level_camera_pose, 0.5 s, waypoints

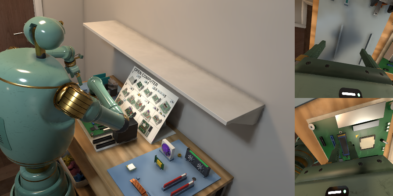R -205 910 1219, 0 100 1, 84 -1 54, 27. L -373 841 1487, 20 97 16, 63 0 -78, 110. Base. Camera 964, 6 53 85, 99 -11 0
R449727555500600501584499554027 L407710622520597516563500422110 B500500500

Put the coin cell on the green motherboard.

R449721555500600500584500554027
